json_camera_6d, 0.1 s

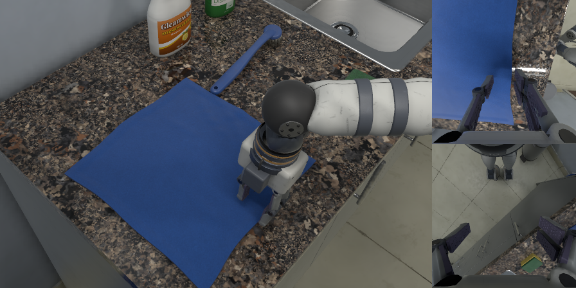R 460 30 631, -5 62 79, -100 1 -7, 120. L 67 92 728, -10 58 81, 76 56 -31, 42. Camera 1578, 5 -62 -79
{"right": {"position": [0.460, 0.030, 0.631], "rotation": [0.052, 0.788, -0.614, -0.997, 0.008, -0.073], "gripper": 0.120}, "left": {"position": [0.067, 0.092, 0.728], "rotation": [0.637, -0.587, 0.499, 0.765, 0.562, -0.314], "gripper": 0.042}}

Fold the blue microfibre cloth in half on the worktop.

{"right": {"position": [0.460, 0.030, 0.632], "rotation": [0.052, 0.788, -0.614, -0.997, 0.008, -0.073], "gripper": 0.120}, "left": {"position": [0.067, 0.093, 0.729], "rotation": [0.631, -0.590, 0.504, 0.770, 0.557, -0.312], "gripper": 0.042}}
